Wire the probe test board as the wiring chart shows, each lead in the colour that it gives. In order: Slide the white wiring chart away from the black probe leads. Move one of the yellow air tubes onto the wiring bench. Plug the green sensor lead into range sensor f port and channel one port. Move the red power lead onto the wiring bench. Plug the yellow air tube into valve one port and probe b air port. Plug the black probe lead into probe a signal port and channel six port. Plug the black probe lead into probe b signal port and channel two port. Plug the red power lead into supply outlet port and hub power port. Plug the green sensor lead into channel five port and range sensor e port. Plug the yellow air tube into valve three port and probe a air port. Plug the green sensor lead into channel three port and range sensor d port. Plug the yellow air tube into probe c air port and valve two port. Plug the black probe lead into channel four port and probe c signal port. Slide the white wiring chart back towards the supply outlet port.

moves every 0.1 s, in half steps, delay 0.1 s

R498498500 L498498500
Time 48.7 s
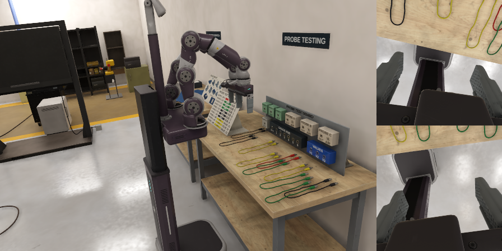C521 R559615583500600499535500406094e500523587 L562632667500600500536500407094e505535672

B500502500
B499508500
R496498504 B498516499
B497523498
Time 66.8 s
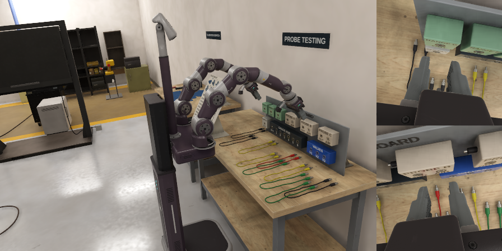C521 R648647619551584516531500405028e555571596 L612646733552584516530500405027e523571697

R479528533 L503514472500494500500
R473544549 L505518460500492500500
R468554561500498500500 L507520456500488498500
R462560569 L505518464500490498500
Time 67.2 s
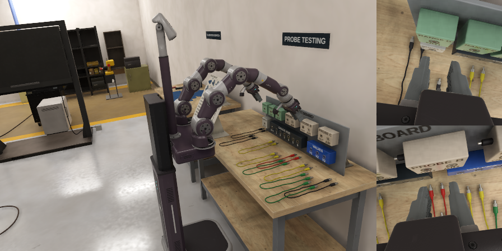C521 R644653626551584516531500405028e555572600 L613649728551584518534500406027e525571694

R460562569500498500500 L501512474500494500500
R460560571 L500506486
R460560571502498498500
R460562571 L498498498
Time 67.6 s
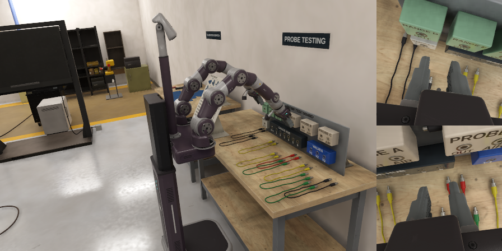C521 R636667641551584517532499405028e556577609 L614652722550584521539500408027e526572691

R462560569500498500500
R462562569500498500500
R464564569502498500500
R466564569502498500500
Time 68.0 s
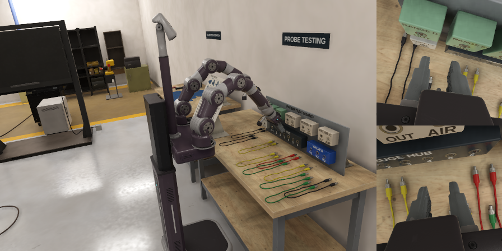C521 R628681657551584518534499406028e555586618 L614652722550584521539500408027e526572691

R470566567
R474566565
R478560559
R483546545
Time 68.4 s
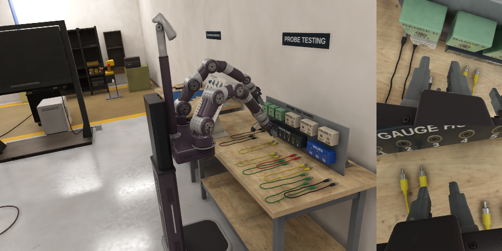C521 R622696672551584518534500406028e554601628 L614652722550584521539500408027e526572691

R489530528
R494514512
hold
hold
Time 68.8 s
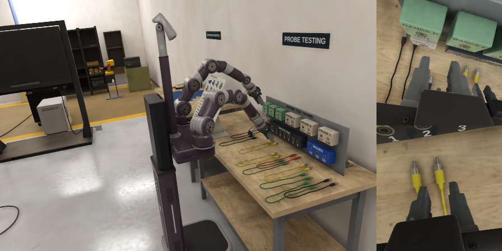C521 R619704680551584518534500406028e553609633 L614652722550584521539500408027e526572691

hold
hold
hold
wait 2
R510508502
